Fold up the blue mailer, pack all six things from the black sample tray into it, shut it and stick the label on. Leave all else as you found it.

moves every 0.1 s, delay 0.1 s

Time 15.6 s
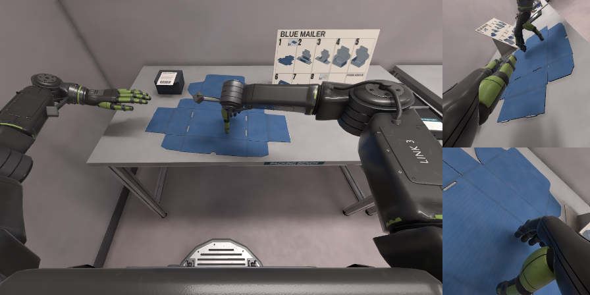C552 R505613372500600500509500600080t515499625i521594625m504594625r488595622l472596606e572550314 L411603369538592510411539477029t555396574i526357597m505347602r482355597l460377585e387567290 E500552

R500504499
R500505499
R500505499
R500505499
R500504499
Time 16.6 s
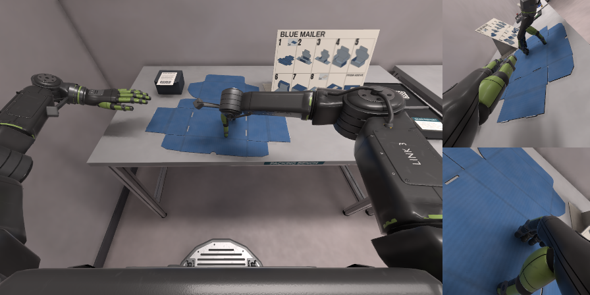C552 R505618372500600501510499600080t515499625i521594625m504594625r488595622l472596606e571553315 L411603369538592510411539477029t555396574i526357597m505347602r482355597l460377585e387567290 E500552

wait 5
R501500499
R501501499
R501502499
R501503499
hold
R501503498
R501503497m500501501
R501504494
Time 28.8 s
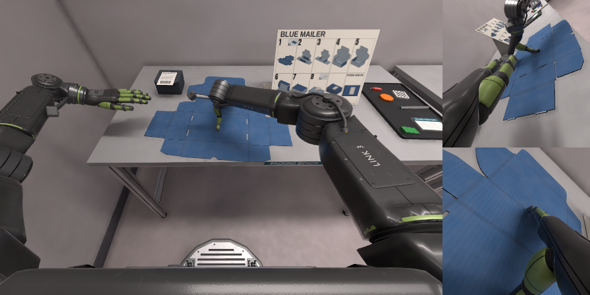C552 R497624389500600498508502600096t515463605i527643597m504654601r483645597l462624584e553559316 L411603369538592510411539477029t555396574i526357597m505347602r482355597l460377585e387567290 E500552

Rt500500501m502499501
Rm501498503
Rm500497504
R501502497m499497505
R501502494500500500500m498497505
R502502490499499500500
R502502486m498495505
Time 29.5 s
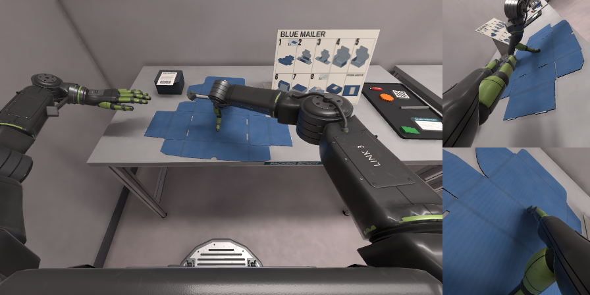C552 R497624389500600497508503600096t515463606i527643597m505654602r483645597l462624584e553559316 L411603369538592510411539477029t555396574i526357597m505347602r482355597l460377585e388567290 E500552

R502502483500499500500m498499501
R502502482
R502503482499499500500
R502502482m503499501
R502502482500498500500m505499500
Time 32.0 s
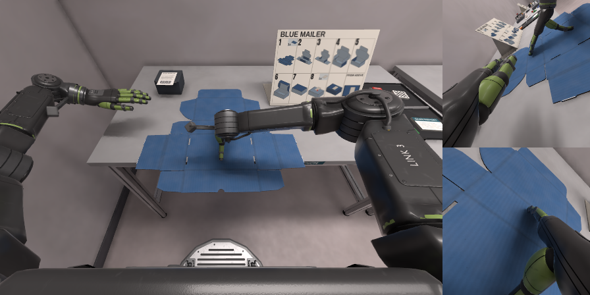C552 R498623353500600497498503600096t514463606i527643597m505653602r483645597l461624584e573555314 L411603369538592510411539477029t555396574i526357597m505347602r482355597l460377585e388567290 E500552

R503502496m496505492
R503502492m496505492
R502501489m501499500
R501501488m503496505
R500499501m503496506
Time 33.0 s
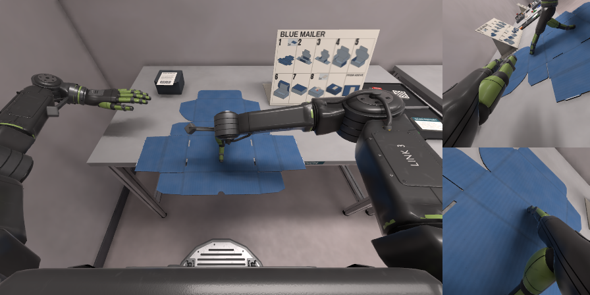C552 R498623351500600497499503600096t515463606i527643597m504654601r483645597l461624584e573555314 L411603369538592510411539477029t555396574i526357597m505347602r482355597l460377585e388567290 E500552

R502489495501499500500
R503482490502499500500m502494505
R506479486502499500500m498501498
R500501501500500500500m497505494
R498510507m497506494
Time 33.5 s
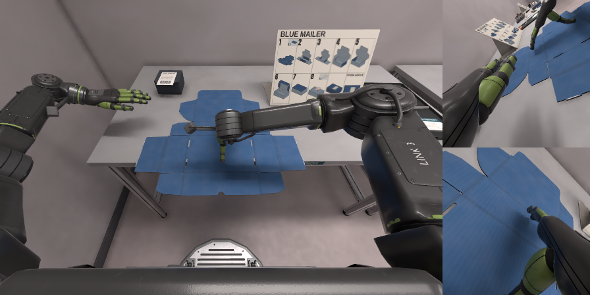C552 R500617348500600500498500600096t515463606i527643597m507647608r483645597l461624584e575551313 L411603369538592510411539477029t555396574i526357597m505347602r482355597l460377585e388567290 E500552

hold
hold
hold
R502496497t500504504i495484514m500483514r503484513l508497504
R503495495t500511509i494470523m500441523r505463524l510491510
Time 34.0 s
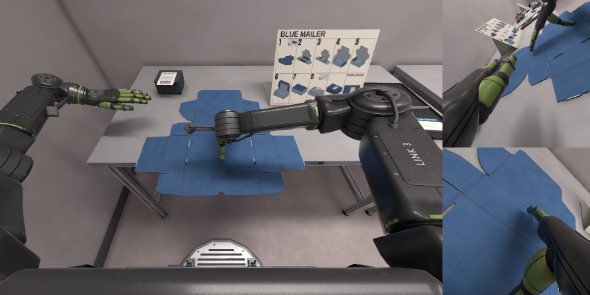C552 R499620350500600499499501600096t515463606i527643597m504653602r483645597l461624584e574553314 L411603369538592510411539477029t555396574i526357597m505347602r482355597l460377585e387567290 E500552

R504494494t500512509l509490510
R506493492501500500500t500510507i498479513r502476511l504489510
R509495488t500507504i500485508m500488501r500484503l501489509
R509493488i500486505m500497500r500488501l500490508
R508493488t500504502i500487503r500495500l500490506
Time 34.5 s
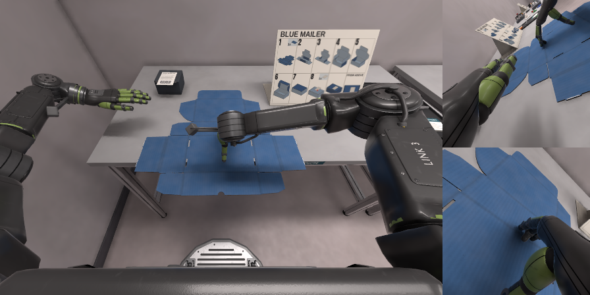C552 R501617346500600500499500600096t515477618i521609623m504596625r487604622l472611598e577551313 L411603369538592510411539477029t555396574i526357597m505347602r482355597l460377585e388567290 E500552

R508494487501500500500t500510505r500496500l501489506
R507495488t500510505i500495500l500495503
R508496489501500500500t500512505l500497501
R508497488501500500500t500511502
R507499486501500500500t500509501
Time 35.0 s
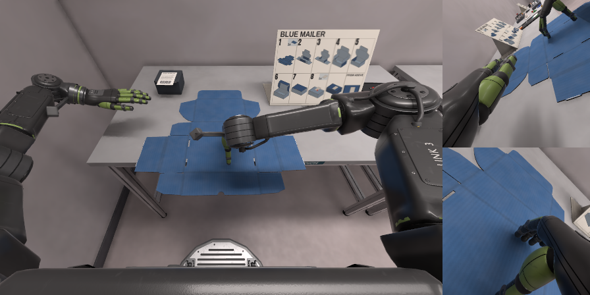C552 R505615340500600501499499600091t515489623i521595626m504595625r487595622l472596606e581550312 L411603369538592510411539477029t555396574i526357597m505347602r482355597l460377585e387567290 E500552

R506501487501500501500t500505500
R505504489t500499500m500499500
R503505492500500500500t500504501i500497500m500498500
R502505495t500501500i500501500m500499500
Rt500506500i500498500m500499500
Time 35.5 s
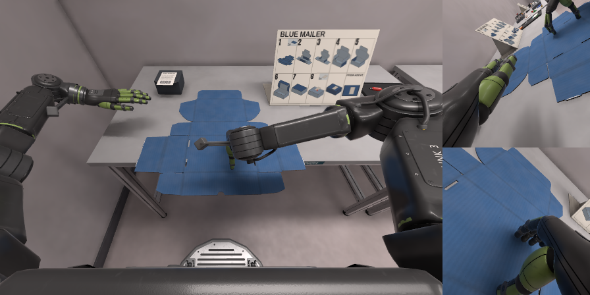C552 R507616335499600503499497600082t515497625i521594625m504594625r487595622l473595606e583551311 L411603369538592510411539477029t555396574i526357597m505347602r482355597l460377585e387567290 E500552

Rt500511501i500495501m500497501
Rt500499499i500501500m500501500
R501499499t500496499
hold
R501500499
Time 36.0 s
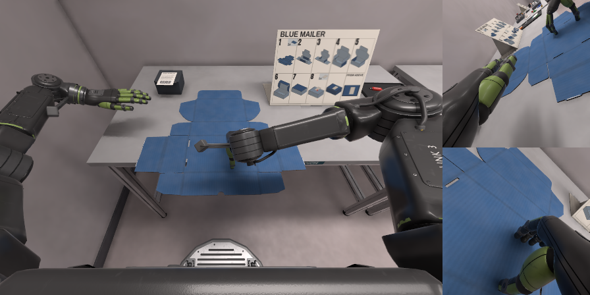C552 R508617334500600503498497600077t515502625i521593626m504594625r487595622l473595606e583551311 L411603369538592510411539477029t555396574i526357597m505347602r482355597l460377585e387567290 E500552

R501501499
R501502499
R501502499
R500502499
hold
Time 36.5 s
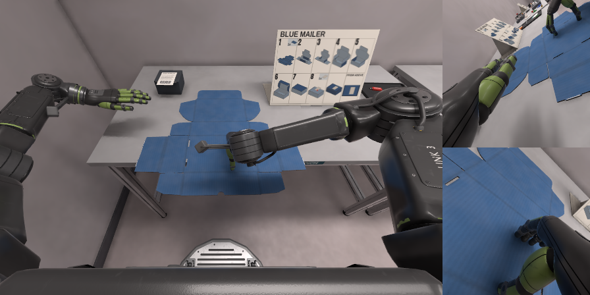C552 R508618334500600503498497600080t515499624i521594626m504595625r487595622l473595606e583552311 L411603369538592510411539477029t555396574i526357597m505347602r482355597l460377585e387567290 E500552

R501501499
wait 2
R501502499501500500500t501500501
R501503499502500500500
R501503498503500500500m499500501
R501503497504500500500t502501500
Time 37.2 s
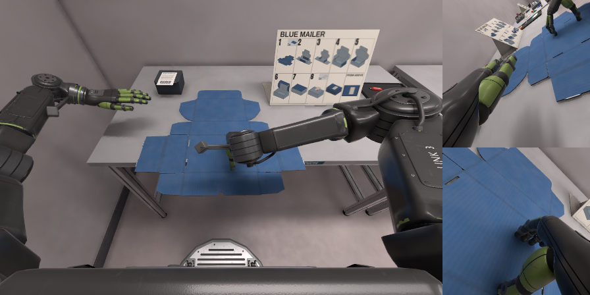C552 R507618335499600504499496600081t514498625i521594626m504594625r487595622l473595606e583552311 L411603369538592510411539477029t555396574i526357597m505347602r482355597l460377585e387567291 E500552

R501503497505500500500t501503500i500499500m500500501
R501503498506500500500t501507501i500496501m500498500
R501503498506500500500t501513501i500493501m500497500
R502503498505500500500t501511501i500495500
R502503499505500500500t501510501i500498500m500498500
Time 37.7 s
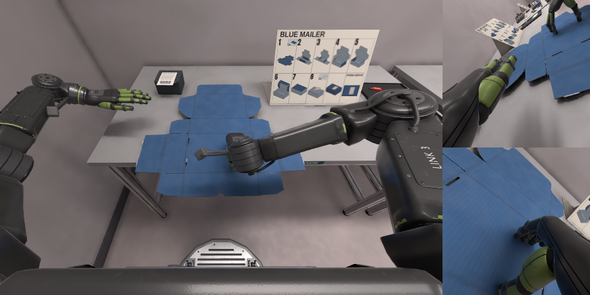C552 R507617334499599513498487599077t514499625i521589626m504593625r487595622l473595606e583553311 L411603370538592510411539477029t555396574i526357597m505347602r482355597l460377585e388567291 E500552

R502503500506500500500t501507501i500501500m500499500
R502503499506500500500t501506501i500503500
R502503499506501500500t501504500m500501500
R501503499506501499500t501503500i500503499
R502503498506500499500
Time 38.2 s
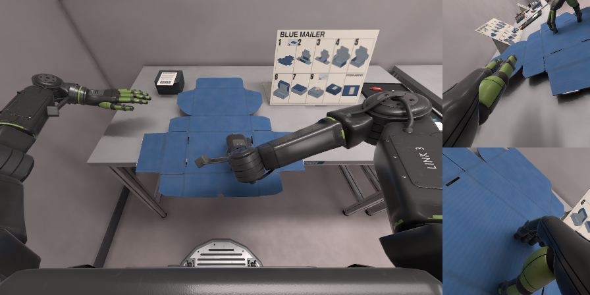C552 R507617334499598522498478598077t514499624i521591626m504592625r487595622l473595606e582554312 L411603370538592510411539477029t555396574i526357597m505347602r482355597l460377585e388567291 E500552

R502503498506500500500t501502500
R502503498506500500500i500501500
R501503498506500500500
R501503498506500500500i500501500m500501500
R502503499506500500500
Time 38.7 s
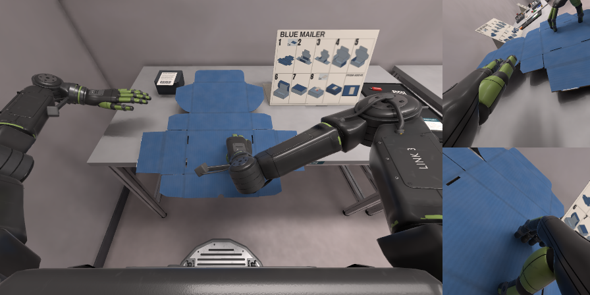C552 R507617333499595531498469595078t514500624i521593625m504593625r487595622l473595606e580556312 L411603370538592510411539477029t555396574i526357597m505347602r482355597l460377585e388567291 E500552

R502503499506501500500
R501503498506501500500
R501504498506500500500
R502504499505500500500
R502503500504500500500t501500501
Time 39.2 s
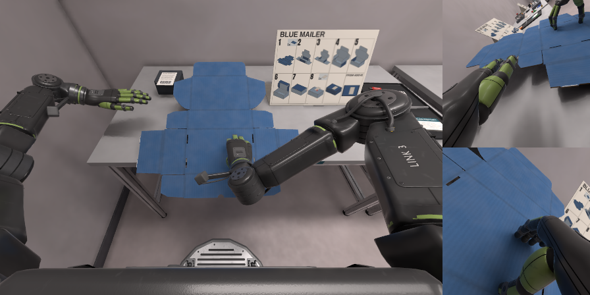C552 R507617333499591540498460591079t514500624i521593625m504593625r487595622l473595606e576555314 L411603370538592510411539477029t555396574i526357597m505347602r482355597l460377585e388567291 E500552

R502503500
hold
hold
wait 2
Re490493502 L501503502
Re490493502 L502507505
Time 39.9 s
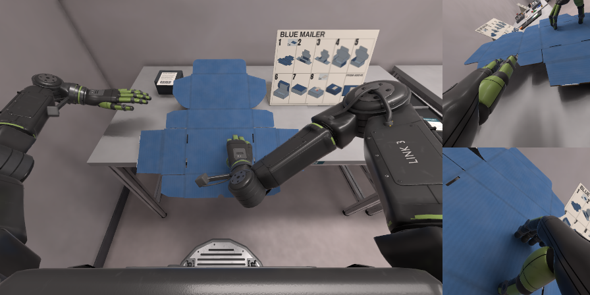C552 R507617333498591542498458591078t514500625i521593625m504593625r487595622l473595606e573551314 L411603370538592510411539477029t555396574i526357597m505347602r482355597l460377585e388567291 E500552

Rt501501500e493497502 L503510508500499500500
Re495500501 L504514511
R502503500 L505518513500498499500
L507520514
Rt501500500 L510520510501499499500
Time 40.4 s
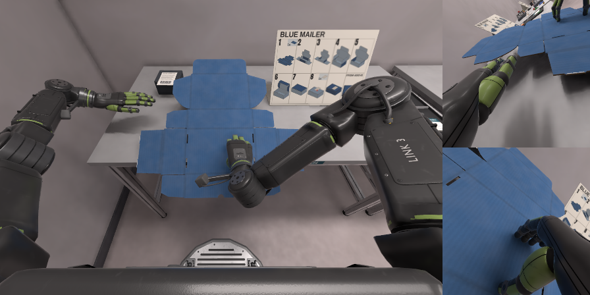C552 R508617333498591542498458591078t514501625i521593625m504594625r487595622l473595606e572549315 L413610375539592511412540475029t555396574i526357597m505347602r482355597l460377585e396568298 E500552

L513517505
R501502500 L507510501500499500500e503506500
Re495500501
hold
L503497499
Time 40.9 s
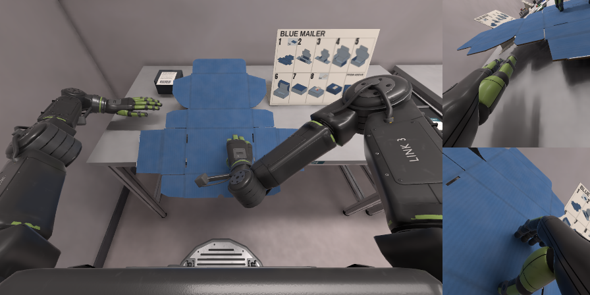C552 R507616332499591542498458591078t514500625i521593625m504594625r487595622l473595606e571548315 L416618378540591512413541474029t555396574i526357597m505347602r482355597l460377585e406568305 E500552

R502502500501500500500
R501503501 Le499501499
hold
hold
R502503500
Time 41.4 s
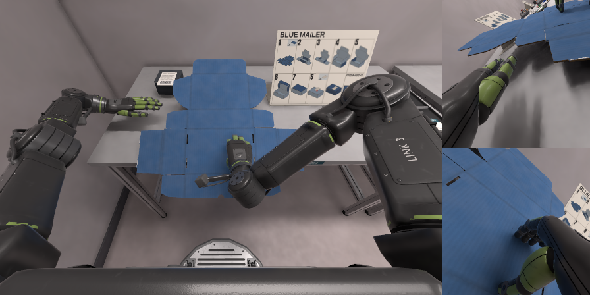C552 R507617333499590543498457590078t514500624i521593625m504593625r487595622l473595606e571548315 L416618378540591512413542474029t555396574i526357597m505347602r482355597l460377585e405569304 E500552

hold
L501500499
L504503499500499500500
L509505497500497500500
L513508494500495500500
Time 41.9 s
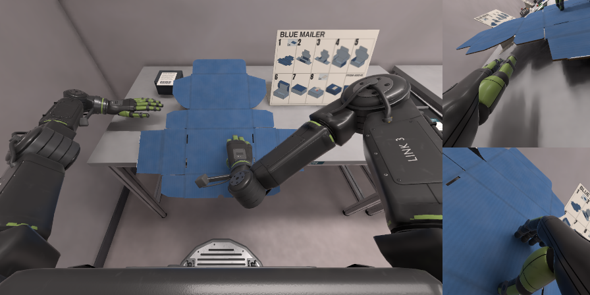C552 R507617332498591542498458591078t514500625i521593625m504593625r487595622l473595606e571548315 L417619378540591512413541473029t555396574i526357597m505347602r482355597l460377585e404570303 E500552

L516510494501495499500
L520511496501497498500
L523511498501500498500
L525509500
L526506500501502499500e504504501
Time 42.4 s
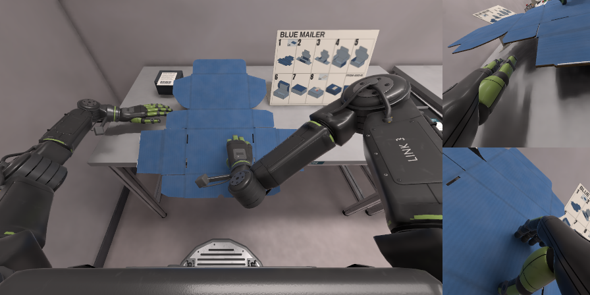C552 R507617333498591543498457590078t514500625i521593625m504594625r487595622l473595606e571548315 L428626376541590515415543469029t555396574i526357597m505347602r482355597l460377585e395580293 E500552

L525503500501503499500
L525501500500503499500
L526500502500503499500
L525500503501504500500
L525500504501504500500
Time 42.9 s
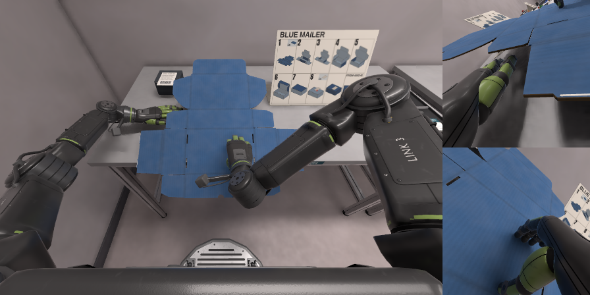C552 R507617333498591542498457591078t514500625i521593625m504593625r487595622l473595606e571548315 L441628377543589513414545474029t555396574i526357597m505347602r482355597l460377585e399582295 E500552

L525500504500504499500
L526499504500504499500
L526498504500504499500
L525498503500504499500
L525498502500505499500
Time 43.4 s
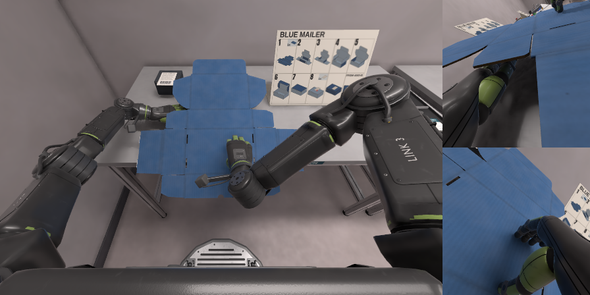C552 R507617332498591542498458591078t514500625i521593625m504593625r487595622l473595606e571548315 L455628379545589509413546481029t555396574i526357597m505347602r482355597l460377585e408583300 E500552

L523498502501505500500
L521499502501504500500
L517499501500503500500
L513499501
L507499500500501500500
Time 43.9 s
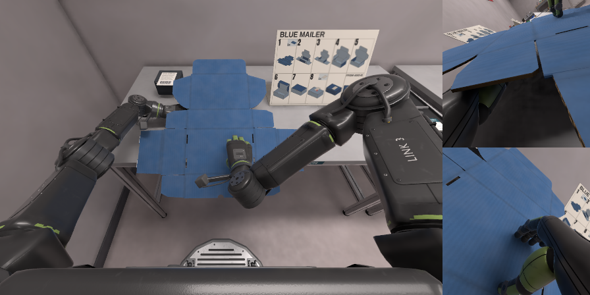C552 R507617332498591542498458591078t514500625i521593625m504593625r487595622l473595606e571548315 L466627381546588506412547488029t555396574i526357597m505347602r482355597l460377585e418582306 E500552

hold
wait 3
L501498499
hold
hold
hold
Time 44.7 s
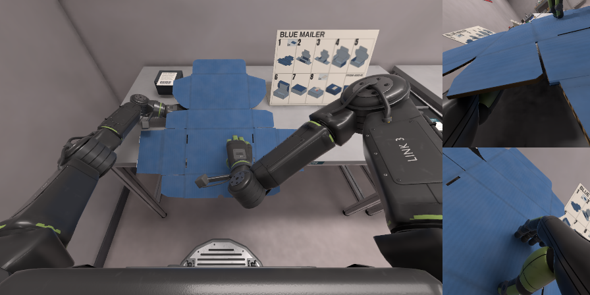C552 R507617332498591542498458591078t514500625i521593625m504593625r487595622l473595606e571548315 L467627381547588506412547488029t555396574i526357597m505347602r482355597l460377585e418582306 E500552

hold
R501503501499500500500
R501504502498500500500
R501504503497501499500
R501504503496501499500
R501504503496500500500
R502505502496500500500
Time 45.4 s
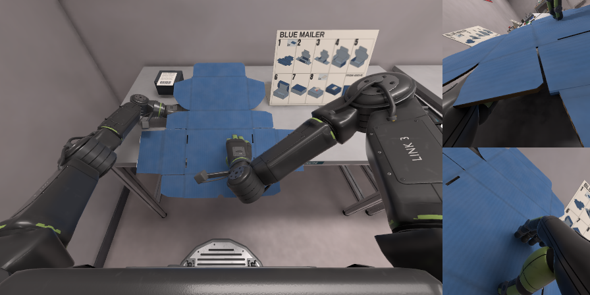C552 R507617333499593538498462593079t514500624i521593625m504593624r487595622l473595606e572547315 L467627381546588506413547488029t555396574i526357597m505347602r482355597l460377585e418582306 E500552

R502505502496500500500
R501504502496500500500
R501504502495500500500
R501505502495500500500
R502505502495500500500
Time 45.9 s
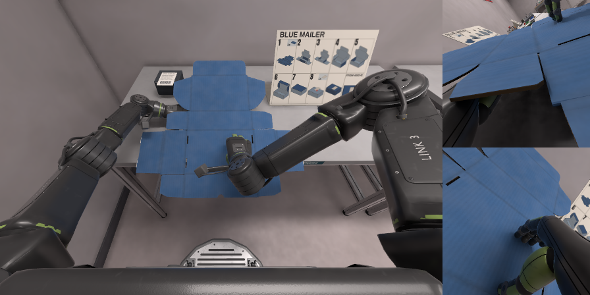C552 R507617334499595530498470595079t514499624i521593625m504592624r487595622l473595606e575545314 L467628381547588506413547488029t555396574i526357597m505347602r482355597l460377585e418582306 E500552

R502505502495500500500
R501504502495501500500
R501505501
R502505500497500499500m500502501
R502505500t500499500i500502500m500503501l500498501
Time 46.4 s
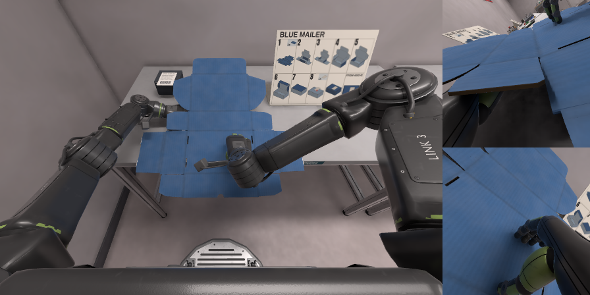C552 R507617334499597526499474597077t515500625i521592625m504592624r487595622l473595606e575544313 L467628381547588506413547488029t555396574i526357597m505347602r482355597l460377585e419582306 E500552

Ri500502500m500503502
Rm500504502
Rl500500501
Ri500502500m501505502l500501500
Ri500501500m501506502l500502499
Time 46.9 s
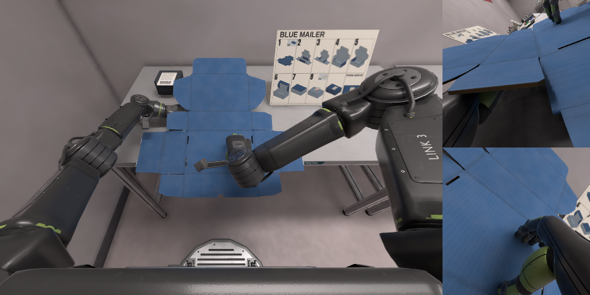C552 R507617334499597526498474597079t515499625i521594625m504592624r487595622l472594607e575544313 L467628381547588506413547488029t555396574i526357597m505347602r482355597l460377585e419582306 E500552

Ri500499500
R501506500m500507502
R501507501496500500500i500499500
R501508502495500500500m500508502
R502508502495500500500l499503499
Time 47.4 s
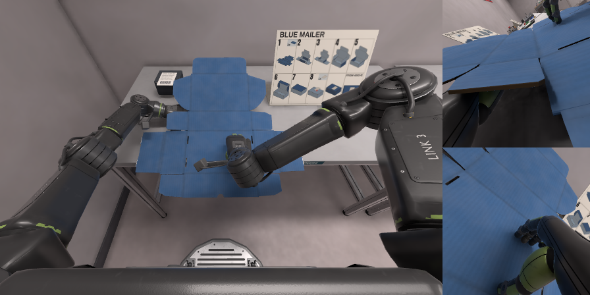C552 R507617334499597525499475597079t515499625i521594625m504592625r487595622l473593608e575544314 L467628381547588506413547488029t555396574i526357597m505347602r482355597l460377585e419582306 E500552

R502508502494500500500t501501499m501509502
R502508502493500500500
R502509502493499500500m501510502
R501509501493499500500m500511502
R501508501493500500500 Lt500499499
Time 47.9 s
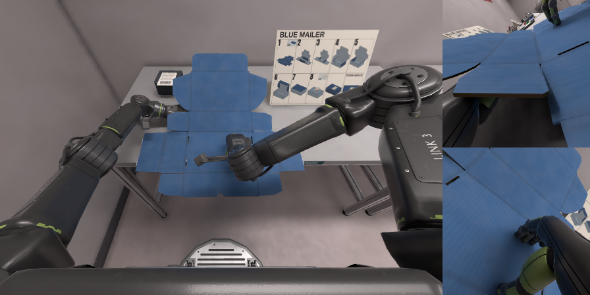C552 R507617335500598519498481598079t516499624i521594625m504592625r487595622l472596607e577543313 L467628381546588506412547488030t555396575i526357597m505347602r482355597l460377585e419582306 E500552

R501508501493500500500t500501501m501512502
R502509502493500500500 Lt501499498
R502509501493500501500t500500501 Lt502499497
R502509500493499501500m501510501
R502509500493499500500t500499500
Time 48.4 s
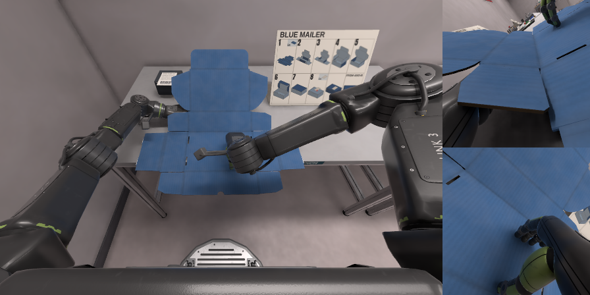C552 R507617335499599513499487599079t515501625i521594625m504594625r487595622l472596607e578542313 L467628381546588506412547488030t553396577i526357597m505347602r482355597l460377585e419582306 E500552

R502510500492500500500 Lt503499496
R502510501492500500500t499498500
R502509500493500500500 Lt504499495
R502509500493499500500 Lt505499495
Lt505499494
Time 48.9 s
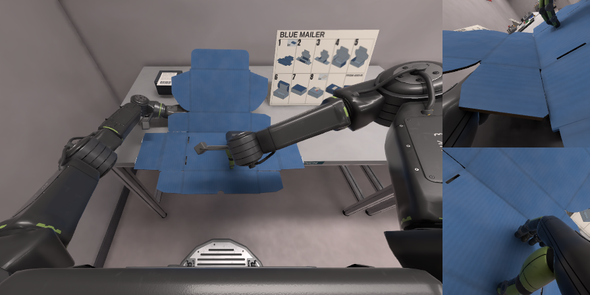C552 R507617336499600507499493600080t515499625i521594625m504594625r487595622l472596607e579541312 L466628381546589507412546488030t553397577i526357597m505347602r482355597l460377585e419582306 E500552

Rt500500499 Lt505498494
Lt505498493
Rm500512501 Lt504498494
Lt504498494
R502509499 Lt504499494
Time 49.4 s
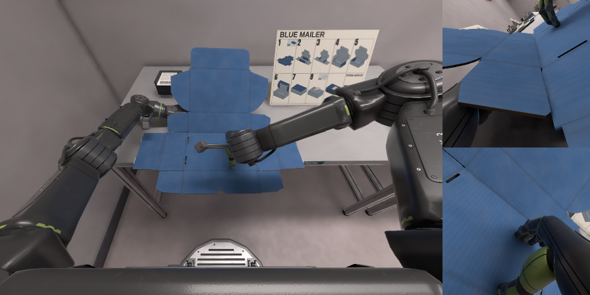C552 R507617336499600506498494600081t515498624i521594625m504594625r487595622l472596607e579541312 L466628381546589507412546488029t555396575i526357597m505347602r482355597l460377585e418582306 E500552

Lt505499494
R502509499
Lt505500496
Rm500513501 Lt505500496
Lt505500497
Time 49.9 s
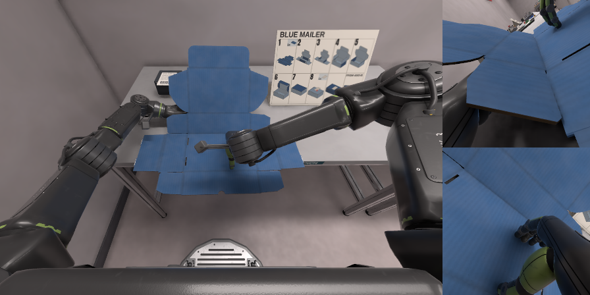C552 R507617335499600505498495600080t515499624i521594625m504594625r487595622l472596607e579541312 L466628381546589506412546488029t555395573i526357597m505347602r482355597l460377585e418582306 E500552

R502508500m499513501 Lt505500497
R502509500t500501501 Lt505501497
Lt505500496
R503508499m499508501
R503509499m499507500 Lt505501498
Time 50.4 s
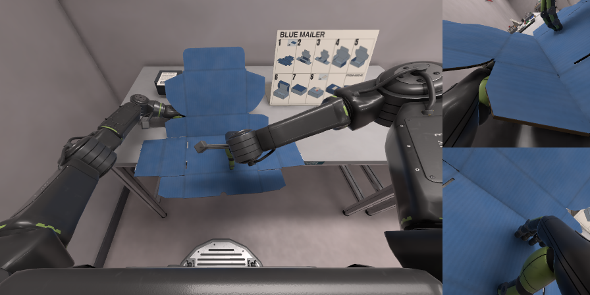C552 R507618335499600504498496600083t514498624i521594625m504599626r487595622l472596607e579541312 L467627381546588506412547488029t556395573i526357597m505347602r482355597l460377585e418582306 E500552

R503510499m499506500
R503511499t501502500m499505500
Rm500504501 Lt505501499
hold
Rt502503500m500503501
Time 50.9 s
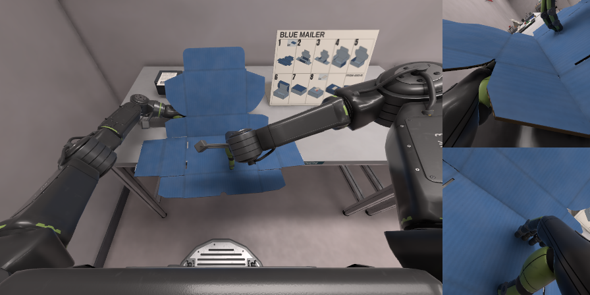C552 R507618336499600504498496600083t514498624i521594625m504598625r487595622l472596607e579541312 L467627381546588506412547488029t556396573i526357597m505347602r482355597l460377585e419582306 E500552

Rm500502501
Rt502504501 Lt505501498
Rm499501501
R503511498t502505501m499500500 L501496499t505501498
L501493500
Rt502506501m499499501 L503489501500499500500
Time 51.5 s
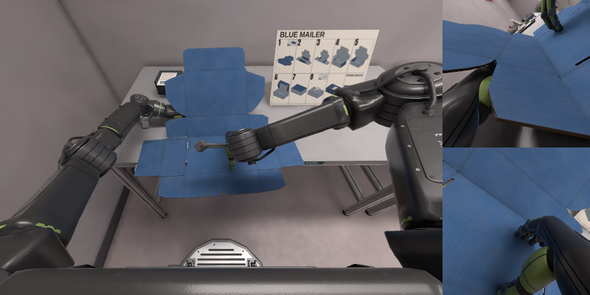C552 R507618336499600504497496600084t514497624i521594625m504598625r487595622l472596607e579541312 L467627381546588506412547488030t556396575i526357597m505347602r482355597l460377585e418581306 E500552

L504486501
Rt503507501m500498502 L503484501e493493501
Rm500497502 L502483502
Rt503508501 L503483501t503500498
Rm499496502 L504483501
